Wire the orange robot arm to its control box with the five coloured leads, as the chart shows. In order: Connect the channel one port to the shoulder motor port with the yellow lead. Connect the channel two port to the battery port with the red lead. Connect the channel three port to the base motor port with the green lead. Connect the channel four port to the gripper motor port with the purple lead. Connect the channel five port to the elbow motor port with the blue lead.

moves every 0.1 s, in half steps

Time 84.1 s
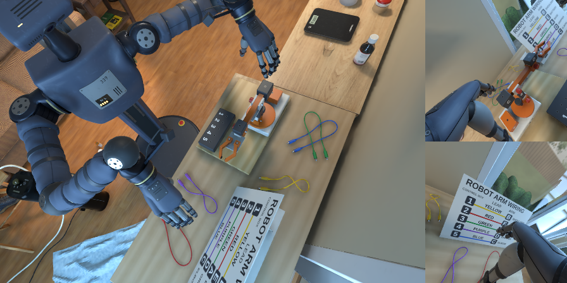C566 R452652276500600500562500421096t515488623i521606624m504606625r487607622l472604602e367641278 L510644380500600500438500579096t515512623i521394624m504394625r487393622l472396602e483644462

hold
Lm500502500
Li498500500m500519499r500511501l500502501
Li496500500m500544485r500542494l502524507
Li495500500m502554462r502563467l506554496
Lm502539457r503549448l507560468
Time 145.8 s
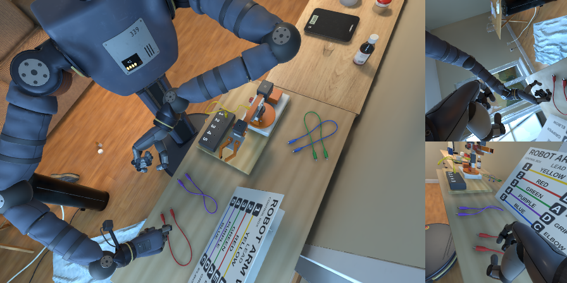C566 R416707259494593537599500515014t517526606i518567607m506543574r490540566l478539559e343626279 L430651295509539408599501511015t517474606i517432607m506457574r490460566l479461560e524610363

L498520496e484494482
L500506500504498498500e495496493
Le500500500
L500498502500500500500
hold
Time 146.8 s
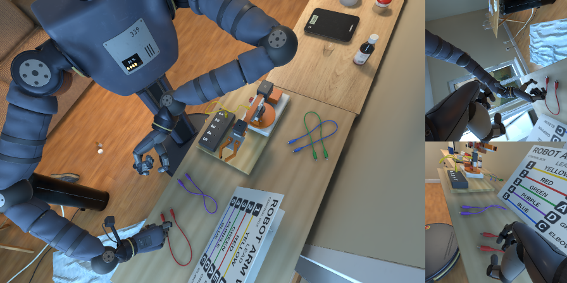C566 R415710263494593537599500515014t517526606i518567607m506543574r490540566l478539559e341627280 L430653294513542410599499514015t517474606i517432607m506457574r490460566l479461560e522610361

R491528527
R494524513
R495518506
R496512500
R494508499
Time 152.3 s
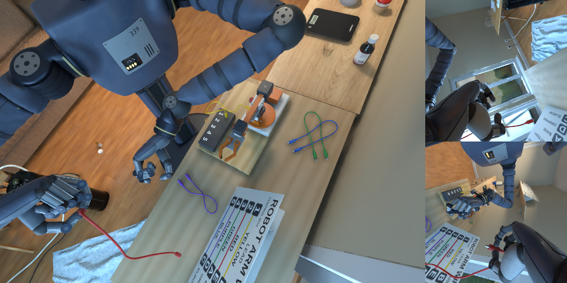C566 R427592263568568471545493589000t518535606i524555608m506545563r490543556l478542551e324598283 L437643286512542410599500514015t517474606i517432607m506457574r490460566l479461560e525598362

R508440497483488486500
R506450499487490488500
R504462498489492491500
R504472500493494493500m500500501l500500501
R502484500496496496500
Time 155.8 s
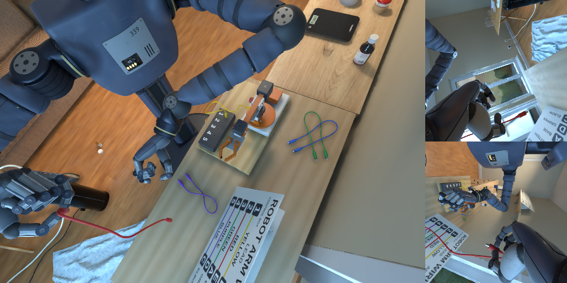C566 R429580262576557470537500593000t519535606i520555608m506545563r490543556l478542551e330597280 L437643286512542410599500514015t517474606i517432607m506457574r490460566l479461560e525598362

hold
hold
hold
hold
hold
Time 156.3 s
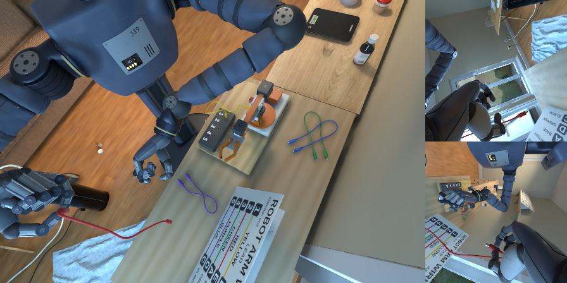C566 R429580262576557470537500593000t519535606i520555608m506545563r490543556l478542551e330597280 L437643286512542410599500514015t517474606i517432607m506457574r490460566l479461560e525598362

hold
hold
hold
hold
hold
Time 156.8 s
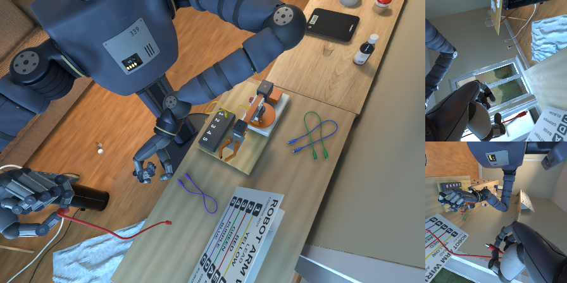C566 R429580262576557470537500593000t519535606i520555608m506545563r490543556l478542551e330597280 L437643286512542410599500514015t517474606i517432607m506457574r490460566l479461560e525598362

hold
hold
hold
hold
hold
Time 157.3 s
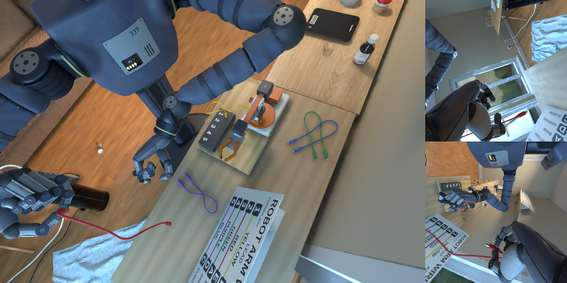C566 R429580262576557470537500593000t519535606i520555608m506545563r490543556l478542551e330597280 L437643286512542410599500514015t517474606i517432607m506457574r490460566l479461560e525598362

L501508494
L504516484498500500500
L505528472498500502500
L509540461
L510548451498500502500
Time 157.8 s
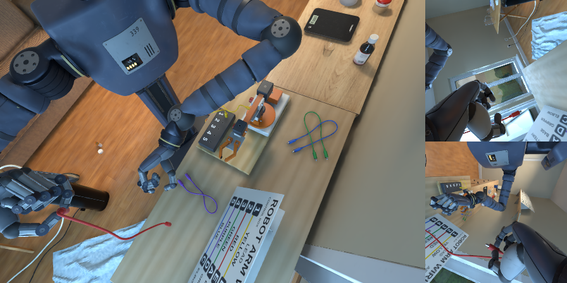C566 R429580262576557470537500593000t519535606i520555608m506545563r490543556l478542551e330597280 L438651279512542410599501514015t517474606i517432607m506457574r490460566l479461560e524604361

L510552445498500502500
L510546445498500502500
L510536449498500502500
L509522455498500502500
L507510460
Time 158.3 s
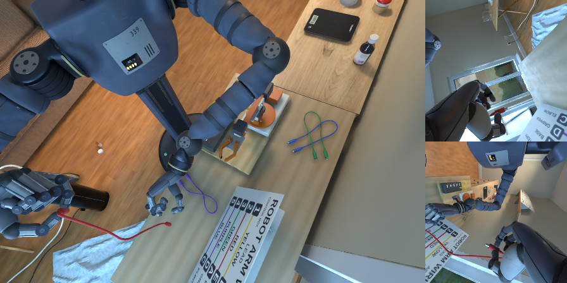C566 R429580262576557470537500593000t519535606i520555608m506545563r490543556l478542551e330597280 L440660265511540409599503514015t517474606i517432607m506457574r490460566l479461560e518616359

L506502466
L505500472
L502498480
L501498488
L501498494
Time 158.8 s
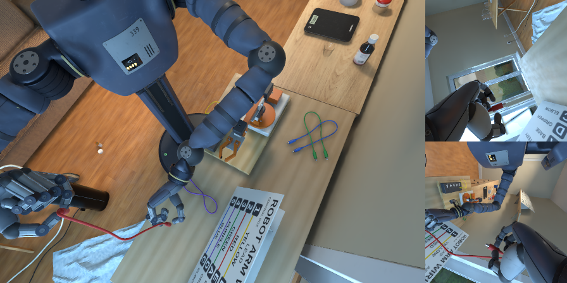C566 R429580262576557470537500593000t519535606i520555608m506545563r490543556l478542551e330597280 L441661259511540409599503514015t517474606i517432607m506457574r490460566l479461560e515616356

hold
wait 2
L502500500
L502500500500500502500
hold
hold
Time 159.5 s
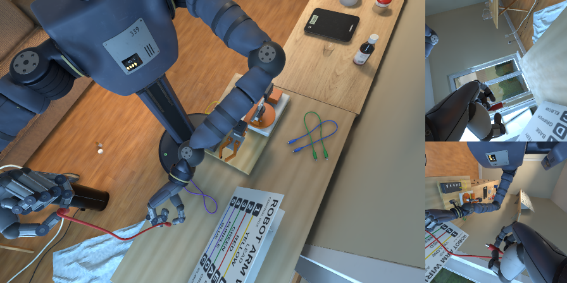C566 R429580262576557470537500593000t519535606i520555608m506545563r490543556l478542551e330597280 L441660258511540409599504514015t517474606i517432607m506457574r490460566l479461560e516616357

L500500500
hold
L500500500
Lt500496500i500504500
Lt501495500
Li501505500
Li500505500
Lt500499500i500505500
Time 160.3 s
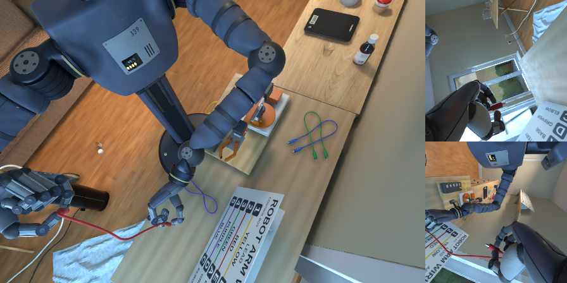C566 R429580262576557470537500593000t519535606i520555608m506545563r490543556l478542551e330597280 L441661258511540409599504514007t518469606i518438608m506457574r490460566l479461560e515616357

Lt500499500i501505500
Lt500497500i501505500
Lt500497500i501505500
Lt500496500i500505500
Lt500499499i500502499
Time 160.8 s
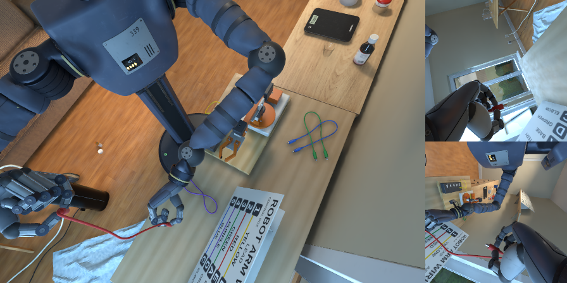C566 R429580262576557470537500593000t519535606i520555608m506545563r490543556l478542551e330597280 L441661258511540409599504514001t518466607i519444608m506457574r490460566l479461560e515616357

Lt501494496i501506496m500500498r500500498l500499498
Lt501489494i502510493m500500497r500500497l501500497
Lt501487493i502511492m500500497r500500497l501500497
Lt501488494i502512493m500500497r500500497l501499497
Lt500493497i501508496m500500497r500500497l501499498
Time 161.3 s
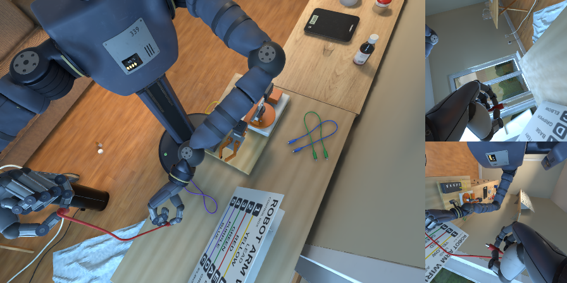C566 R429580262576557470537500593000t519535606i520555608m506545563r490543556l478542551e330597280 L441661258511540409599504514000t517465606i522445608m506457570r490460562l479460556e515616357

Lm500500497r500500497l500500498
Lt501493497i499507496m500500497r500499497l500500498
Lm500500497l500500498
Lm500500497r500499497l500499498
hold
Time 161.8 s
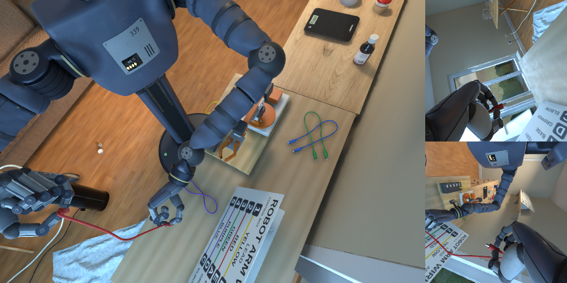C566 R429580262576557470537500593000t519535606i520555608m506545563r490543556l478542551e330597280 L441661258511540409599504514000t518465606i519445608m507456566r490459558l479460553e515616357

L500498502500502500500m500499498r500499498l500499498
L495488506498506504500
L490476513497510512500
L485458524498518520500
L480440536495528528500
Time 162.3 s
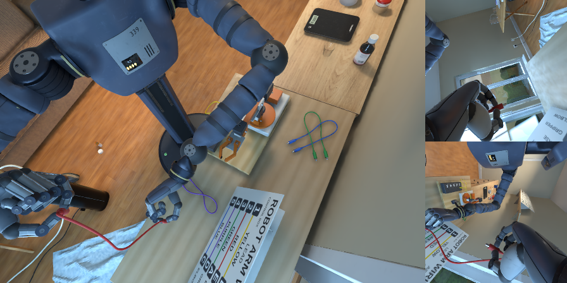C566 R429580262576557470537500593000t519535606i520555608m506545563r490543556l478542551e330597280 L439655261500539408599512505000t518465606i519445608m507455563r490458556l478459551e518618360

L480426548492534531500i502508495m500499499r499499500l500499500
R502500502 L485418561492540533500t501491495i502509494
R507508511502496498500 L496420570491542527500t501489494i502511493
R511520523502490496500 L509428578492542521500t502488494i502512492
R520536540503482494500 L522438585492542513500t501487493i502514491
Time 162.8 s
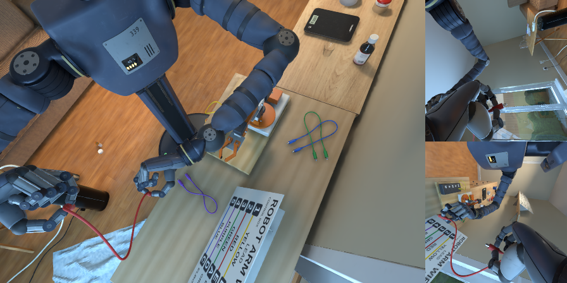C566 R430582265578557473534498594000t519535606i520555608m506545563r490543556l478542551e329598280 L435634278459528413588536470000t518465606i519445608m507454563r489457556l478458551e528620371

R528550556505474493500 L534448590493540507500t502485492i503515490
R536564571507468491500 L545466596496538498500
R541574581509466489500 L553480597499536490500
R543578583509468489500 L560496593500530484500
R543580583509470491500t501506498 L562508590503526478500
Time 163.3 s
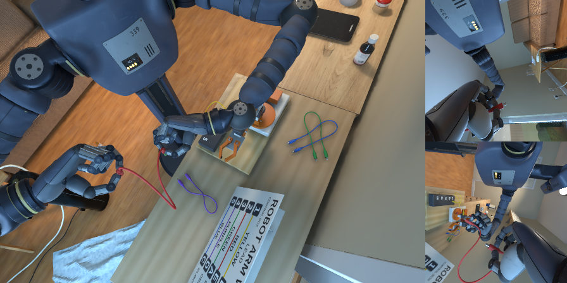C566 R441600285587550500506490599000t519535606i520555608m506545563r490543556l478542551e330605280 L447626305434528431575532441000t518465606i519445608m507454562r489457556l478458551e539610387

R543582583509472491500e527538489 L566518588507522473500
R543582583509476491500 L571524585510520469500
R541582581507480493500t501508497i500492495 L573530581512516465500
R539586581507482495500t501509496i501490494 L573534579514512463500
R539586581504482496500t501511495i501489493 L576534575516508462500
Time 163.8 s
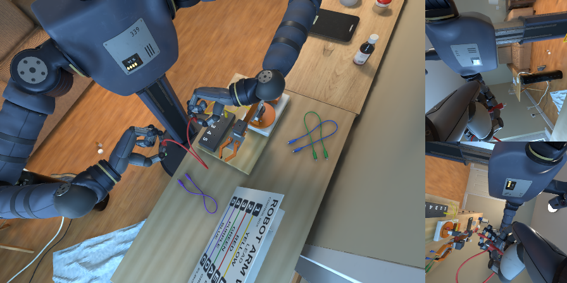C566 R453622308588543522484483597000t519535606i520555608m506545563r490543556l478542551e340618277 L466634328435552445571516431000t518465606i519445608m507454562r489457556l478458551e545596406

R539586579502484496500t501512494i501488492 L576534571517504460500
R539588577502486498500t502514492i498486490 L571530565516502464500
R539590577500488500500t503515491i499486489 L560526553516502470500
R539590577498488502500i502486490 L544520537511500477500
R538590575496488502500i503487491 L528514523508500485500
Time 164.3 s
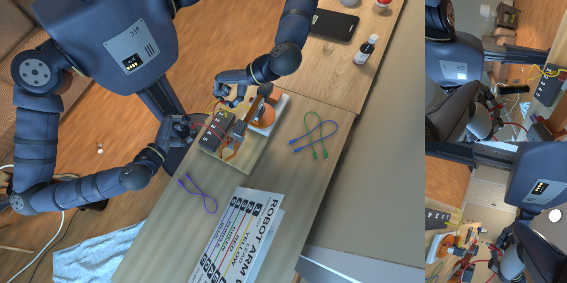C566 R464647331584541535470482594000t520535606i519555608m506545563r490543556l478542551e356634278 L484642344453575454573503431000t518465606i519445608m507454562r489457556l478458551e546590419

R536592573494488501500 L513506512t501487493i503513491
R536592573492488503500 Lt500492496i502509494r500499499
R538592575490488503500 L500500500500500498500t500494497i501507495
R536592573488488503500
R531588564488488503500
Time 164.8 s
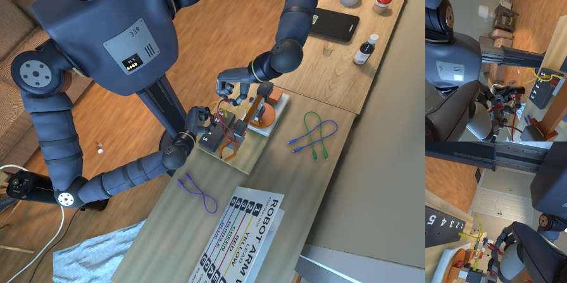C566 R473670349580545540460488591000t520535606i519555608m506545563r490543556l478542551e374647284 L486643345456578455572502431000t518465606i519445608m507454562r490456556l478458551e546589420

R528584554488490503500
R520572538490494501500
R511558525494496501500t500516491i503485491
R505540511t500514492i503487492
R500524502t499510495i502491495m500500499l501500500
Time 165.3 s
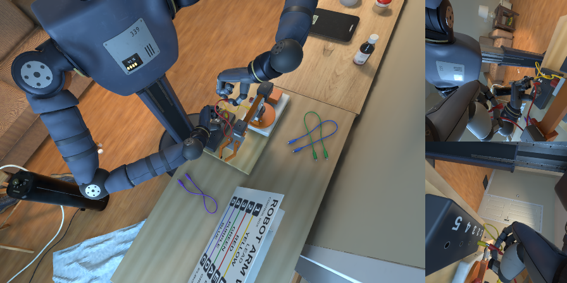C566 R479691361576549542454495589000t519535606i519555608m506545563r490543556l478542551e384654290 L486643345456578455572502431000t518465606i519445608m507454562r490456556l478458551e546589420

R498512500t499508496i501493496
hold
Ri501492496
Rm500500501
hold
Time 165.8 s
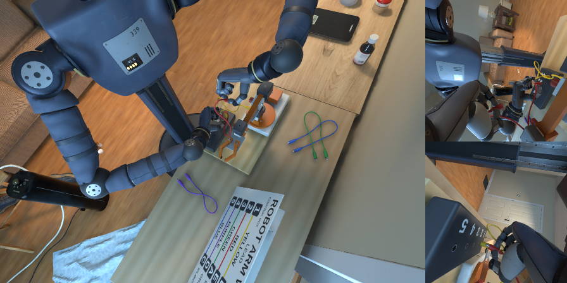C566 R479692361576549542454495589000t518535606i519555609m506545562r490543556l478542551e384655291 L486643345456578455572502431000t518465606i519445608m507454562r490456556l478458551e546589420

hold
hold
hold
hold
hold
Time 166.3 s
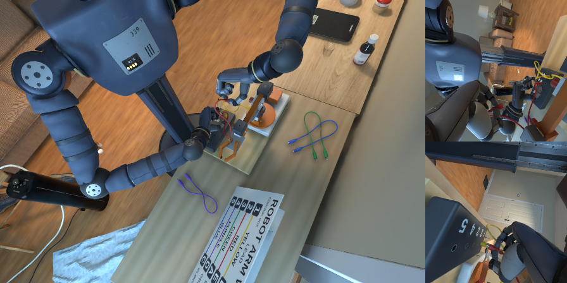C566 R479692361576549542454495589000t518535606i519555609m506545563r490543556l478542551e384655291 L486643345456578455572502431000t518465606i519445608m507454562r490456556l478458551e546589420

hold
hold
R500506500503500488500t500509496i502491495
R498512500509500475500
R496516498512500465500t500509495
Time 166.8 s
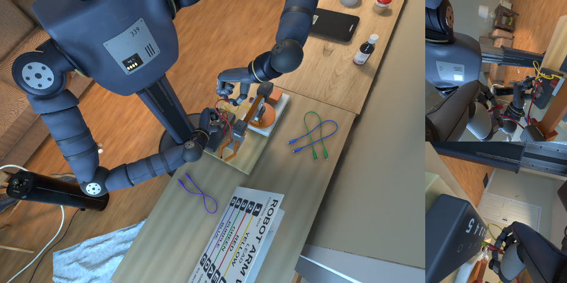C566 R479693361580541544454496589000t518535607i519555609m506545563r490543556l478542551e381658293 L486643345456578455572502431000t517465606i519445607m507454562r490456556l478458551e546589420

R496518498512502465500i501490494
R496518500507502477500t500510495
R500516500t501509495
R502514500500500498500
R500514500
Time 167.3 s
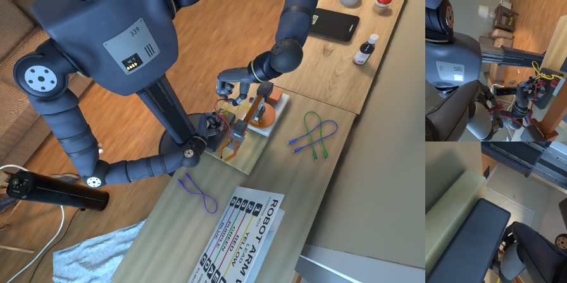C566 R479696360586523545454500589000t518535606i519555609m506545563r490543556l478542551e376664301 L486643345456578455572502431000t517465606i519445607m507454562r490456556l478458551e546589420

R498516498t501510495
R498518498t502512494i503488493
R500520498t502514493i503486491
R500522498t503515491i503484489
R500520496t505517490i504483488
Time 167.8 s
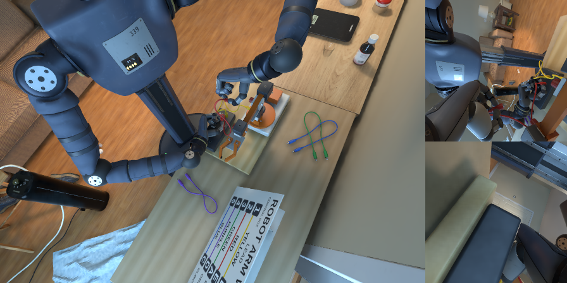C566 R479699360586523545454500589000t514536606i518555609m506545563r490543556l478542551e376664302 L486643345456578455572502431000t517465606i519445607m507454562r490456556l478458551e546589420

R500520496t506518489i504481486
hold
hold
hold
R500506498t505514492i503485490 L505502513498494502500
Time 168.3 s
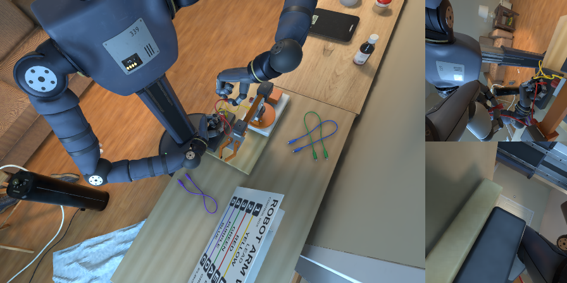C566 R479700360586523545454500589000t514536606i519556609m506545563r490543556l478542551e376665302 L486643345456578455572502431000t518465606i519445608m507454562r490456556l478458551e546589420

R500502498t502505498i501494497 L509506531496488502500
R502500500t500499500i500501500 L515512558492478501500
R502500500t500498500i500502500 L519518581488468503500
R502498502t500496501i500503500 L523522597485462504500
R500498502t500495501i500504500 L526524604485460504500
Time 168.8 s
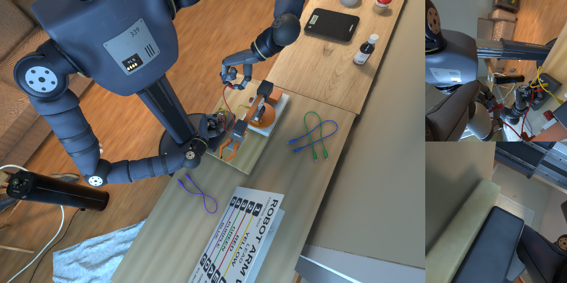C566 R479700360586524545454499589002t514535606i519558609m506545563r490543556l478542551e376665302 L490646359465573441585498447001t518465606i519445608m507454562r490456556l478458551e539595452

R494498499t501492500i499510499m500499505r500498504l501498502 L533532596485458504500i502508495
R487496492t502495500i499507499m500499506l500499503 L543542581483454504500t501491496i502509494e378528637
R480492486t503499500m500500506r500498507l501498505 L558554557483454504500t501490495i502511493e394526599
R472488483502500498500m500500506l500499503 L572564536483454504500t501488494i502512492
R476472481504504496500i500499499m500499505r500500504 L584572522485452504500t501487493i502513491
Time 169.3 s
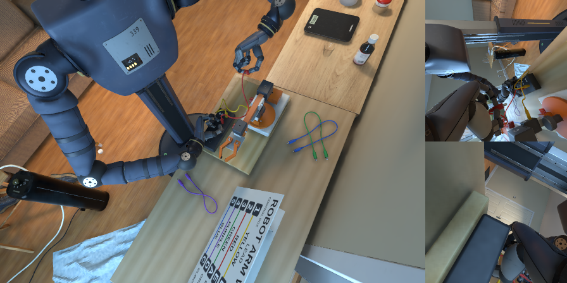C566 R474698358586523545454500589012t517528606i518566608m506544571r490540563l479540556e371663300 L506659380494559420600497491000t518465606i521445608m507454562r490456556l478458551e512602485

R486456482507508495500r500500502l500500502 L587578514485452504500t502485492i502515490e487500509
R503434490509514491500r500500502 L579578509486458502500e515490492
R521416496514518487500m500500501r500500502 L568574508488464503500e531492479
R534404500516522484500l500500502 L552566506492472501500i503514490e535496474
R542398503518522484500 L534556502494482499500e535500472
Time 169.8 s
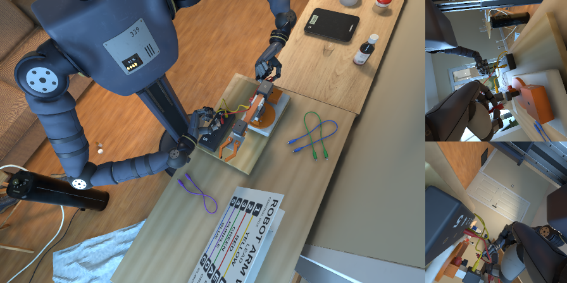C566 R477678355594511534467494594011t517529606i518566607m506543574r490540566l478540558e365662300 L527678383523549416596502528000t518465606i519445608m507455562r490456556l478458551e515602482

R544396505518524486500 L516540502t502486493e529502475
R542394503517526488500 L506524501t501488494i502513491e520502482
R542394501519526490500 L500512500500498500500t501489495i502511493e511496491
R542392501519526492500 Lt501494497i501507495
R538402504518524498500
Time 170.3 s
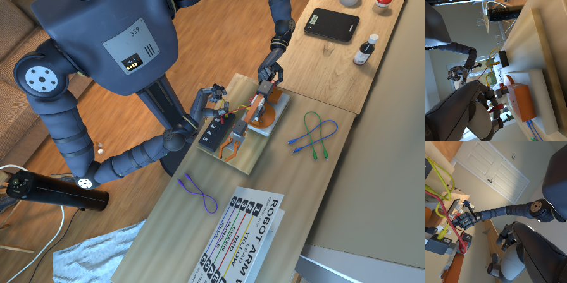C566 R490648355599497511489480597011t517529606i518566607m506543574r490540566l478540559e371662299 L529685383526548416595503532000t518465606i519445608m507454562r490456556l478458551e520602478

R536418506516522502500
R535424508516518504500
R533434510515516508500e596382416
R531448512513514514500e594382438
R531456514510514519500e587394464
